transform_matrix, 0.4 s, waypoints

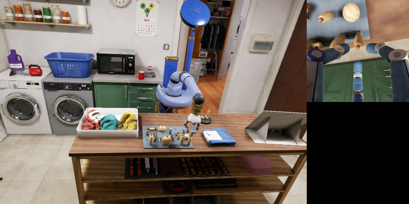R 717 -41 119, 7 -7 -100, 73 68 0, 36, tips 0 -26 147, 22 13 147, -23 13 147. Base. Camera 1718 -512 860, -88 17 -44, 15 99 7
matrix: -0.681 0.730 0.067 0.717 0.726 0.684 -0.073 -0.041 -0.099 -0.001 -0.995 0.119; gripper: 0.036; thumb: 0.000 -0.026 0.147; index: 0.022 0.013 0.147; middle: -0.023 0.013 0.147
base: 0.000 0.000 0.000

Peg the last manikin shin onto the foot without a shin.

matrix: -0.680 0.729 0.070 0.716 0.726 0.684 -0.074 -0.042 -0.102 0.001 -0.995 0.070
